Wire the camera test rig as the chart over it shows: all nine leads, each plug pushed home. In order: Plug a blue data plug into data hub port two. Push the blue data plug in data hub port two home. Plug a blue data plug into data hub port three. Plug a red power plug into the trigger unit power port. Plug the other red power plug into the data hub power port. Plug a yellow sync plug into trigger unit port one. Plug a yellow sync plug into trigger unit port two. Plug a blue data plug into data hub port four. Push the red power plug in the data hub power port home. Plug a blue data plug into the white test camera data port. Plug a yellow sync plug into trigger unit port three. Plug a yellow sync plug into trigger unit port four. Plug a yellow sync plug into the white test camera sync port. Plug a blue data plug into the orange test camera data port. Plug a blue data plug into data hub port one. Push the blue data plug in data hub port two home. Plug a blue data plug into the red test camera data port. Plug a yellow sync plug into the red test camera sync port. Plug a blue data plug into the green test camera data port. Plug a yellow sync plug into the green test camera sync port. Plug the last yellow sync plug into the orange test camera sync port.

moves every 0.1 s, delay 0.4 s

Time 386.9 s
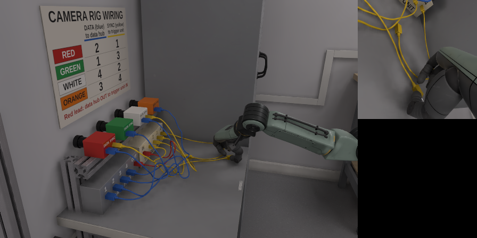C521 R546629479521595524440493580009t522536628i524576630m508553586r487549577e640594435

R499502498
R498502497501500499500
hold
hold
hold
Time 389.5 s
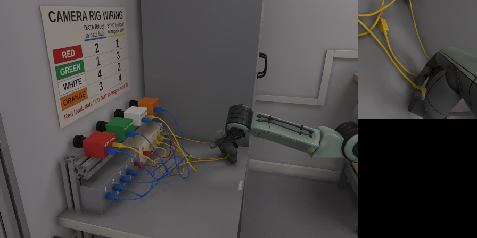C521 R546630479528595516469493595000t522541628i524569630m508552589r487548579e629591435

Rm500500496r500500497
Rt501504499i501496499m500500496r500501497
hold
R500499500m500500496r500501497
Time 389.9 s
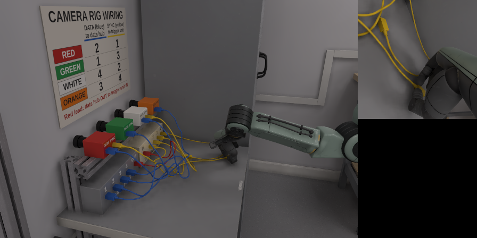C521 R546630479528595516469493595000t522542628i524569630m508552584r487548574e629591435

R500496500
R500492500
R500486499499499500500m500502498r500501498
R499479498498497501500
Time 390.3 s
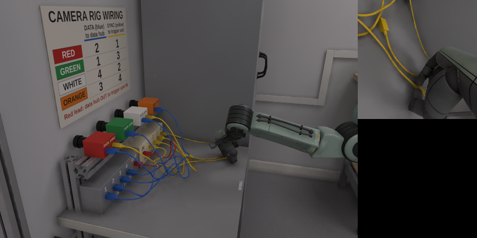C521 R546630479528595516469493595000t522542628i525569631m508552579r487549571e629591435

R497473496497492502500
R495468493494486502500r500501499
R492468491492481504500t501506498i501495498
R489470488492476505500t501507497i501494497
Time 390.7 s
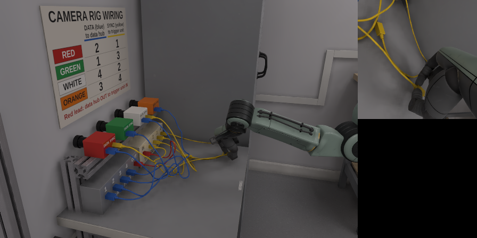C521 R546625479527595515468494594000t522542628i525569631m508553576r487550568e628590435

R488473487492474506500t501508497i501493497
R487474486491473507500t501508496i501492496
R486477486492473507500t501509495i501491495
R485480486493472508500i501490495
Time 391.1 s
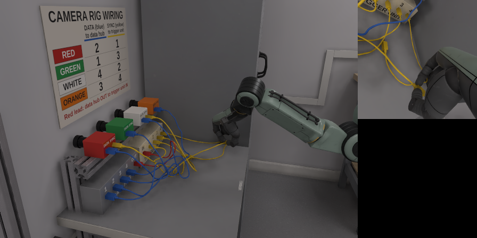C521 R543611475519598512446500584000t522542628i525568631m508554575r487551567e629591436

R485483485494472509500t502510495
R484486485496472510500
R483488484497472510500
R483489484496472510500
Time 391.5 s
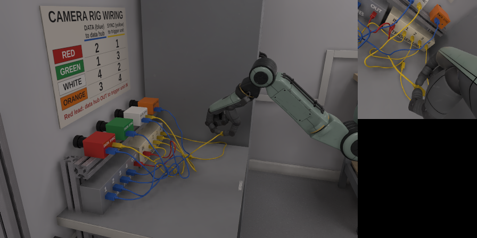C521 R536600468505600505416501554000t522542628i524568631m508554575r487551567e631591438

R483490485496473510500
R482491485498473511500
R481492484499472511500
R479493483501473512500
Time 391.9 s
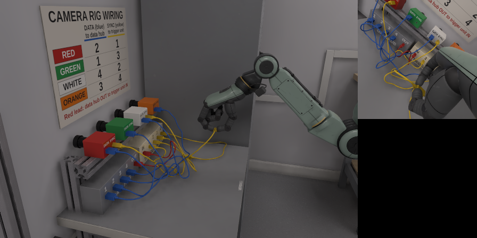C521 R529594461490599499401490513000t522542628i524568631m508554575r487551567e631591441

R477495483502474513500
R476496483502474513500
R475496485502474513500
R475497486503475513500
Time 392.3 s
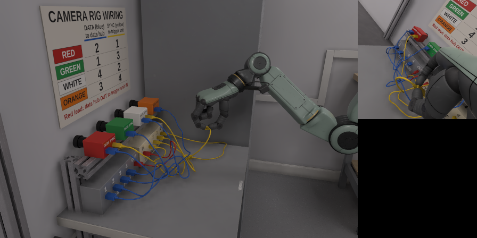C521 R520589454476597491408475472000t522542628i524568631m508554575r487551567e628589445

R474498487504477513500
R472500490504480512500
R471501492504482511500
R470502494504483510500
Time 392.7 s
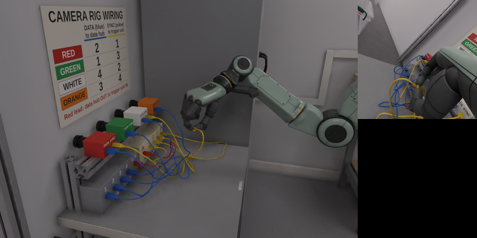C521 R509587446462591483433461437000t522542628i524568631m508554575r487551567e620586449

R477502496504488508500
R490501498502495504500
hold
Rt502508496i502492496
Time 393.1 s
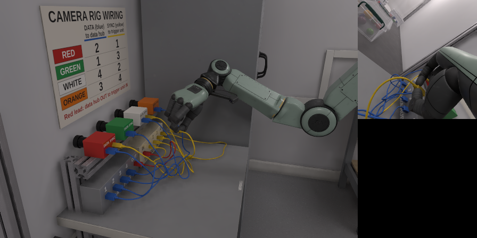C521 R496586441453585476463456418000t522542628i524568631m508554575r487551567e608579453

Rt501505498i501495498r500501500
Rt501504498i501496498
R493501502500499500500
R483501505500498500500
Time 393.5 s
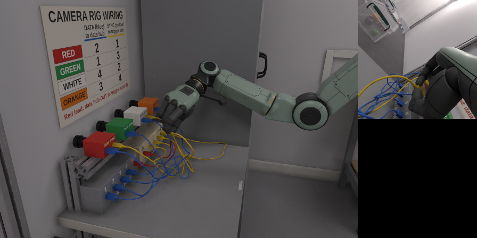C521 R491587440450583474473456414000t522542628i524568631m508554575r487551567e601574455

R476501508501497500500
R474502509501497501500t501505498
R475501508501498501500t501506497i500495497
R478501507500498501500t502507497i501494497
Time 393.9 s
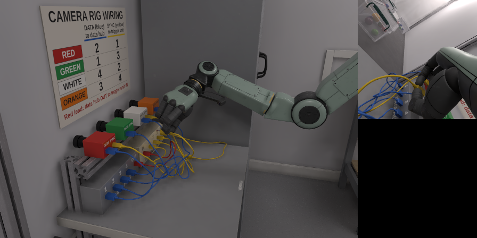C521 R489587441450583473473456414000t522542628i525568631m508554575r487552567e600573455

R482501505t501508496i501493496
R485502505501500500500t502509496i502492496
R490501503501500500500t502510495i502491495
R496500501
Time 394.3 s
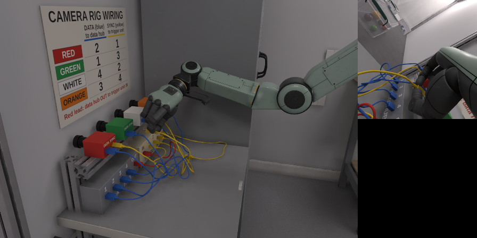C521 R478588444451582472478457413000t522542628i524568631m508554575r487552567e590563459

Rt501509496i501492496
Rt501506498i500495498
Rt501505498i500496498
R499500501500502500500
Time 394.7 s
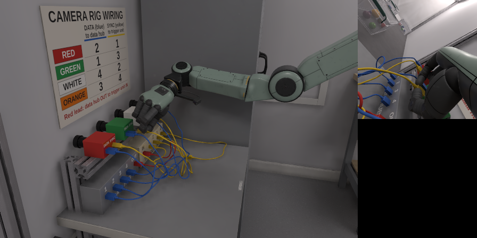C521 R472588446451582471479457412000t523542628i525568631m508554575r487552567e583554461

R498500501500504500500i501496498
R497500501499504499500
R497500501
R498499501500501500500
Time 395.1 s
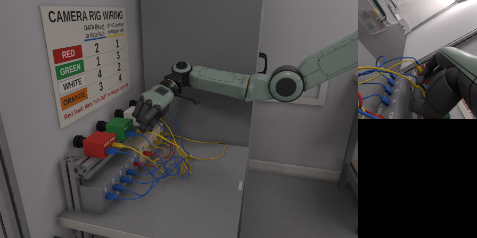C521 R472588446451582471478457412000t523542628i524568631m508554575r487552567e583554461

hold
R500500500
hold
hold
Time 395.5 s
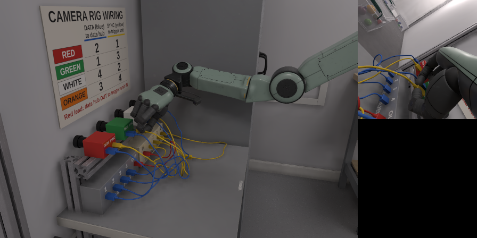C521 R471588446451583473474456414000t523542628i525568631m508554575r487552567e583555461

hold
R499500499500499500500
R498499500
R497499501
R496500502
R495500502
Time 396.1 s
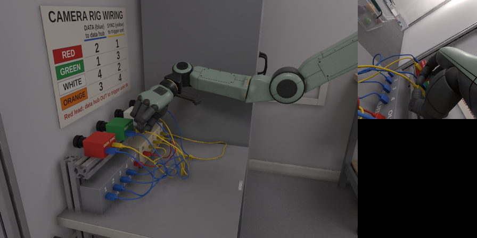C521 R471589447451583473474456414000t523542628i525568631m508554575r487552567e584555461

hold
Rt501506498i501495498
R498500501t501507497i501494497
Rt501508497i501493497
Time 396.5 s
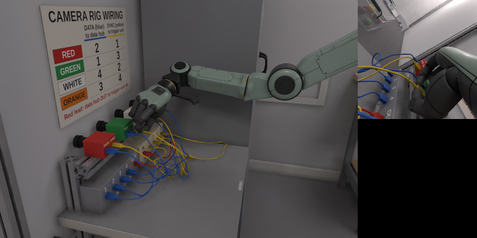C521 R469588447451583473475456414000t523542628i525568631m508554575r487552567e582552461

Rt501509496i501492496
Rt501513494i502489494m500499501r500499501
Rt502520489i503482489m500499502
Rt503524486i505478486m500500501
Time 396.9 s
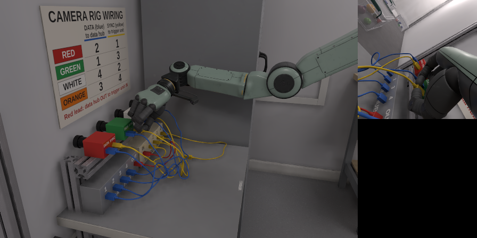C521 R469588447451583473475456414000t524542628i525568630m508554575r487552567e581551462

R497500501i504477485
R496499501t503524485
R495499502500499500500m500500499
R493499503t503525485
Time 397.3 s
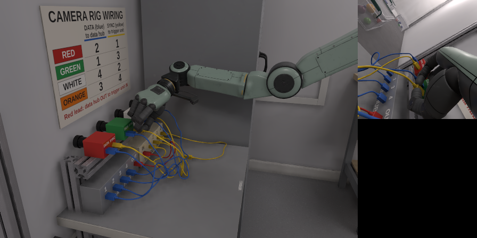C521 R469588447451583473475456414000t524543628i526568631m508553577r487551568e581551462

R492499504
R491500505
R489500505
R489500505
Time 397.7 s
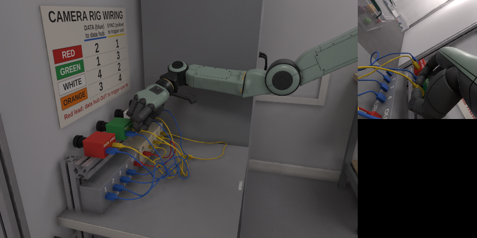C521 R468588447451583472476456413000t524542628i525568631m508554576r487551568e580549462

hold
hold
hold
R496501502t499513494i502487493
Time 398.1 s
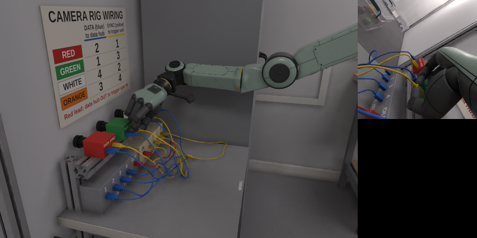C521 R466588448451583472476456413000t525543628i525568631m508554576r487551568e577544463

R500501500t499500500i500499500
R501501499500501500500t500499500i500501500
R502500499
Rt500499500i500501500
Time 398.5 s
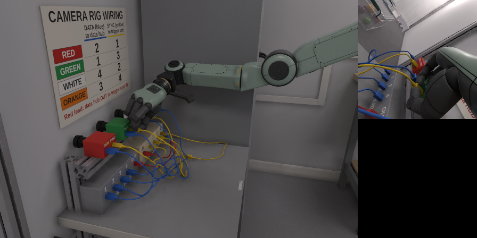C521 R466588448451583472476456413000t526543628i525568631m508554576r487551568e576542464

R501499500t500499500i500501500
R502496501t501495500i500505499m500500501
R505493502t499494500i500506499m500499506r500498505
R511489503t497496500i499504499m500498509r500497508
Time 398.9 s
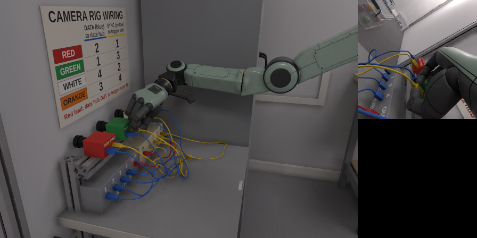C521 R466588448450582473475457413002t526541629i524570631m508554576r487551568e579547463

R516488503499501500500t496500500m500498509r500497508
R519491501498504499500m500500507r500499507
R522495499497507498500m500501505
R523496498497508497500m500500503
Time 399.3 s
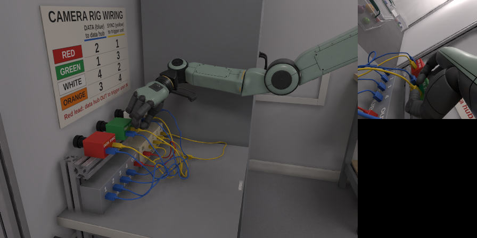C521 R468585448451583473475457413009t526536629i524575630m508553579r487550570e580549463

R524497499496510497500m500500502
R526499499494513496500r500500501
R527500499493516495500
R527500501493518495500
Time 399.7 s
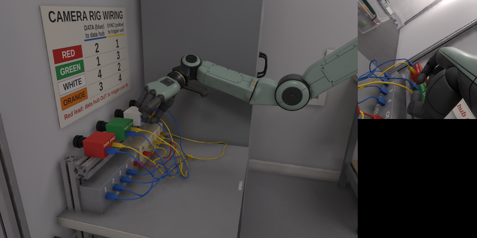C521 R477582449450583474467455417008t522537629i524576630m508552588r487548579e589560461

R527500503491523495500
R524500505489527494500
R517500508488529494500
R510500510489529495500
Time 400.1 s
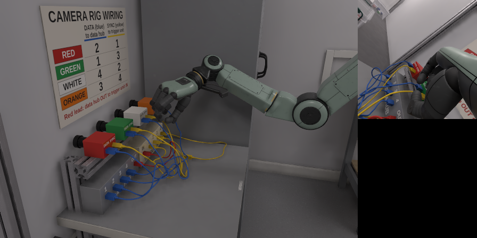C521 R489581449451584478447451431007t522537629i524576630m508552589r487548580e602574456

R506500510490529495500
R504500510490528496500
R504500510490528497500
R503500511491528497500
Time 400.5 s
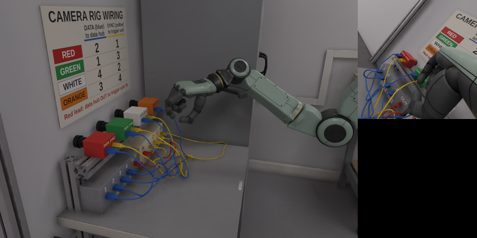C521 R498581452451586485421449468007t522537629i524576630m508552589r487548580e619585449

R502500510491527498500
R502500510491527498500
R504501510491528498500
R505500510491529499500
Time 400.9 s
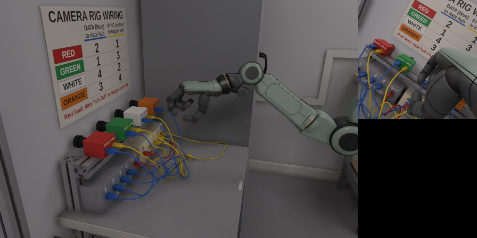C521 R500581457451587492413452513007t522537629i524576630m508552589r487548580e626589443

R506501510491530500500
R508501510490530500500
R510501509490530500500
R512500509490531501500
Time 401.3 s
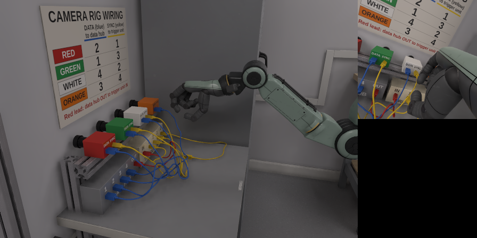C521 R502581462451587499427460554007t522537629i524576630m508552589r487548580e627590439

R513501508490531501500
R514501508490530502500
R514501508490530503500
R514501508490530503500
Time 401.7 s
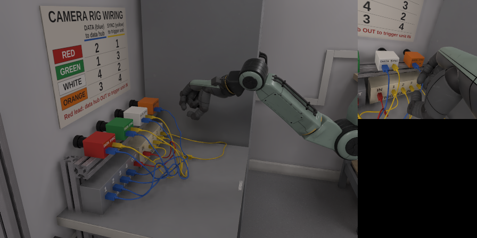C521 R506581467451587508461470587007t522537629i524576630m508552589r487548580e623589435

R514503507490529503500
R513507507491527502500
R509518505492521499500
R505532503494513496500
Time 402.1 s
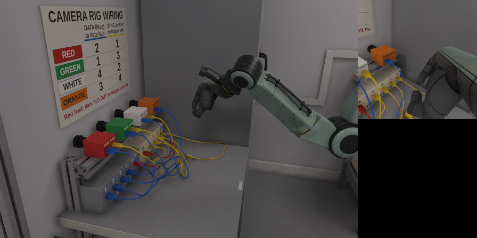C521 R513581472452586516506485599007t522537629i524576630m508552589r487548580e616586432

R500542502496506494500
R497546501497502493500
R490543503498500494500
R481535505499499495500
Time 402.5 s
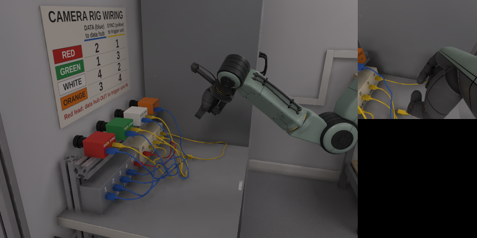C521 R519587475456587522541498591007t522537629i524576630m508552589r487548580e610582432

R479529506
R483527505
R490518503
R496506500
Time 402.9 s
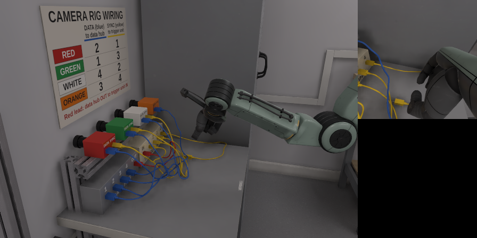C521 R516606476465591520544497590007t522537629i524576630m508552589r487548580e609582433

R499500499
hold
hold
R501502503500497500500
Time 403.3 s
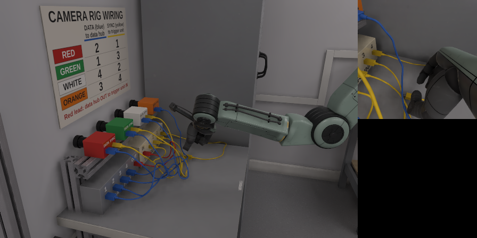C521 R510616478467592520544496590007t522537629i524576630m508552589r487548580e604579434

R503506506500491501500
R504513506500491501500
R503520504
R500522501
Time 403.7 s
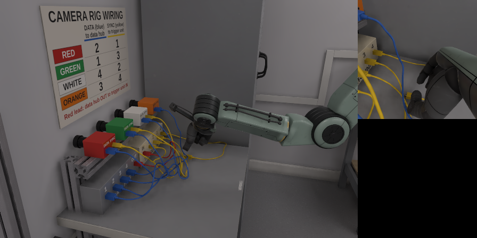C521 R509616478466592520543497590007t522537629i524576630m508552589r487548580e604579434

R499519500
R500516500500499501500
R501513500
R501508500500500500500
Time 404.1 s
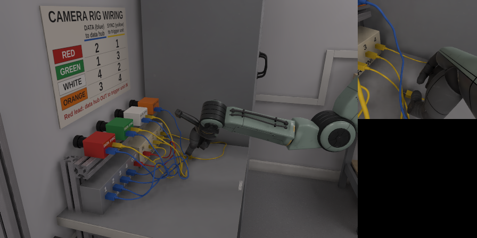C521 R511623480464592516535497594007t522537629i524576630m508552589r487548580e610582435

hold
hold
R500500500
Rt500499500
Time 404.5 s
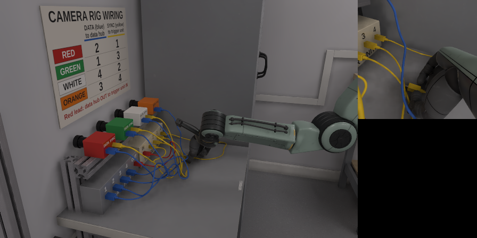C521 R510630480463592516534497594007t522537629i524576630m508552589r487548580e611583435

R500500500t500503500i500497500
Rt500504500i501495500
hold
Rt500503500i501495500
Rt500502500i500495500
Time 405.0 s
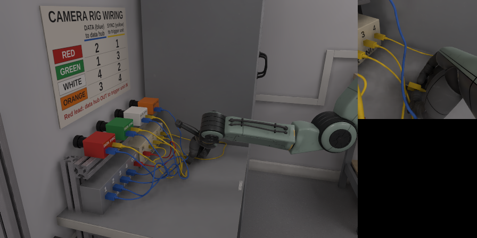C521 R510630480463592516534497594007t522537629i524576630m508552589r487548580e611583435

Rt500502500i500498500
Rt500500499i500498499
Rt501504497i501495497m500500497r500500497
Rt501508495i502491495m500500496r500500496
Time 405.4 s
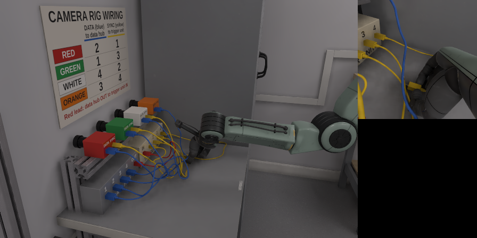C521 R510630479463592516534497594001t522541629i525571630m508552589r487548580e611583435

hold
Rt501510496i502491496m500500496r500500496
Rm500500496
Rm500500496r500500497
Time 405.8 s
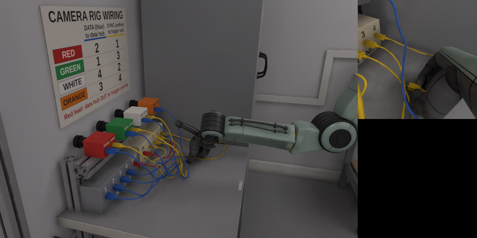C521 R510630480463592516534497594000t522541628i524569630m508552589r487548579e611583435

Rm500500496r500501497
hold
R503498499i501490495m500500496r500501497
R507495498
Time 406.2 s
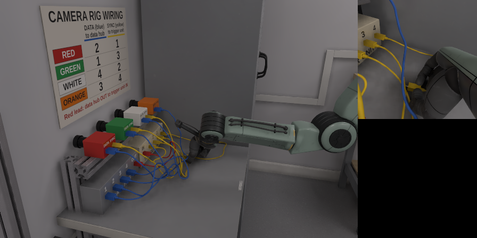C521 R510630480463592516534497594000t522542628i525568630m508552583r487548574e611583435

R511492497m500501497r500501497
R512488497
R511481499499500501500
R511475503497500501500m500501499r500502499
